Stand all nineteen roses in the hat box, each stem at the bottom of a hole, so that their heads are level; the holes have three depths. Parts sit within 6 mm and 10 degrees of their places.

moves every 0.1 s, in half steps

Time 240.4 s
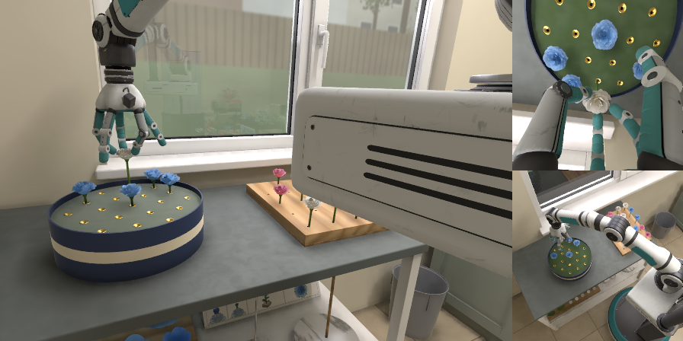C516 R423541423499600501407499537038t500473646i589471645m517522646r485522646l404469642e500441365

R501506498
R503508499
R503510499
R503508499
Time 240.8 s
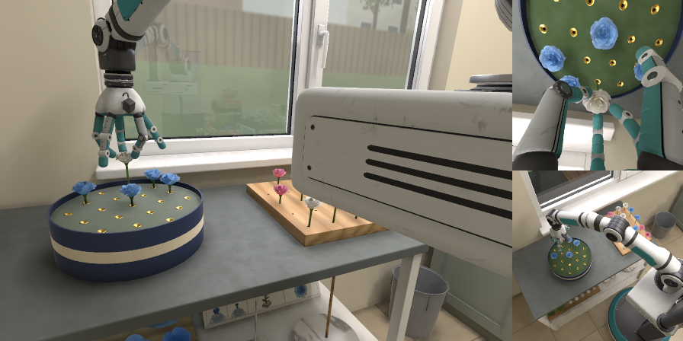C516 R423543423499600502407499537038t500473646i589471645m517522646r485522646l404469642e500441365

R503508499
R504508498
R504510498
R503510499
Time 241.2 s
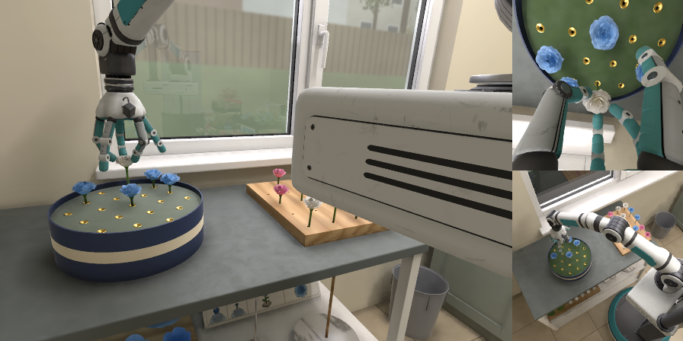C516 R423545423499600502407499537038t500473646i589471645m517522646r485522646l404469642e499442365

R503508499
R503508499
R503508499
R504508500
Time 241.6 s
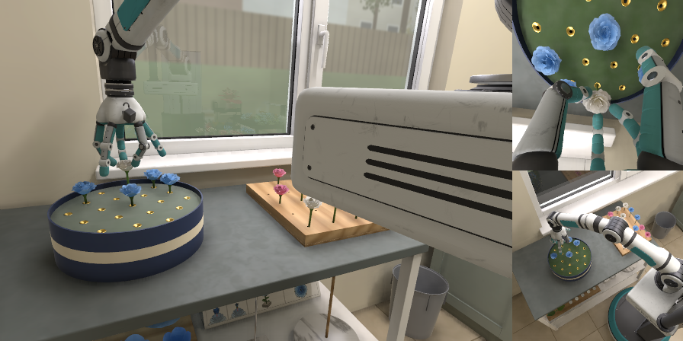C516 R423548423499600502407499537038t500473646i589471645m517522646r485522646l404469642e499444366

R504508500
R504508498m497496498r501496498
R504508498
R504510498
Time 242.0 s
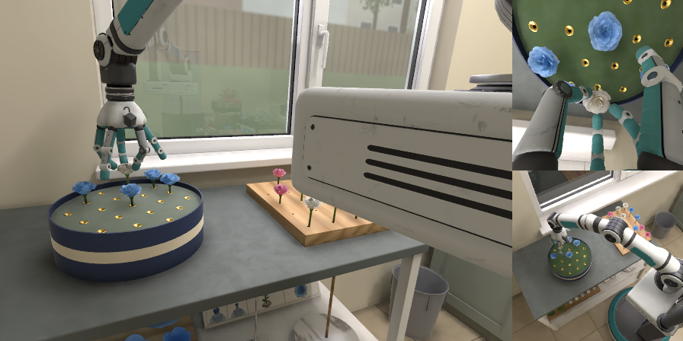C516 R423550423499600502407499537038t500473646i589471645m516522646r484522646l404469642e498445366

R504510500
R504508500
R503508499
R504508498
